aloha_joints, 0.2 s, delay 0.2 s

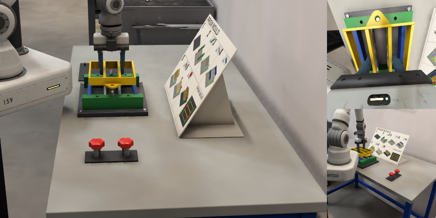R joints -73 25 135 -3 20 -63, 173 349 107, 2 -1 -100, 67 74 1, 56. Torso joints 606. Base. Camera 1418 -801 693, -61 69 -39, 74 67 2
[-1.267, 0.430, 2.354, -0.048, 0.358, -1.093, 0.51, 0.606, 0.000, 0.000, 0.000]

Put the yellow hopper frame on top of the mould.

[-1.270, 0.440, 2.354, -0.057, 0.345, -1.083, 0.42, 0.606, 0.000, 0.000, 0.000]
